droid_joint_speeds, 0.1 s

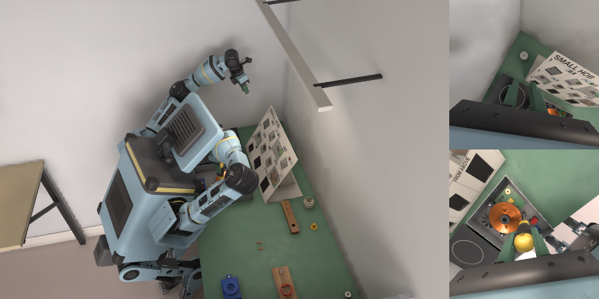R joints 167 21 -99 115 129 -81 135, 357 -40 218, 1 0 -100, -73 -68 -1, 31. L joints 152 25 -84 49 91 -105 25, 662 270 353, 29 -1 -96, 0 -100 1, 22. Torso joints 306. Base. Camera -68 -1159 1454, 28 67 -68, 89 -44 -8

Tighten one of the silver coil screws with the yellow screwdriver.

[-0.08, -0.01, 0.07, -0.02, -0.07, -0.05, 0.99, 0.80, -0.01, 0.00, 0.00, -0.01, 0.00, 0.01, -0.01, 0.80, 0.003, 0.000, 0.000, 0.00]
